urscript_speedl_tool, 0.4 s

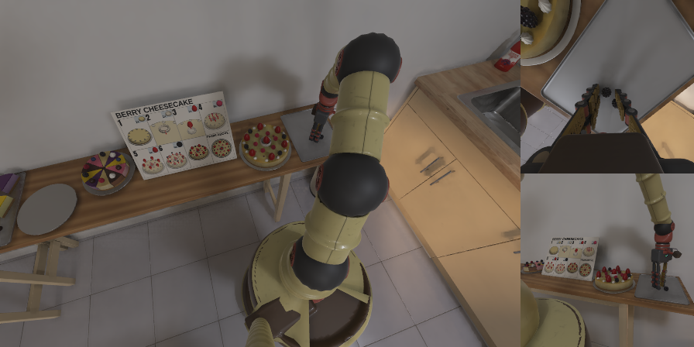R 266 829 677, 0 100 0, 47 0 88, 32. Base. Camera 865, 0 87 49, 100 0 0

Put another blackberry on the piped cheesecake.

speedl(in_tool([0.001, -0.001, 0.007, 0.00, 0.00, 0.00]), a=5)
rq_move(210)
set_base([0.000, 0.000, 0.000])
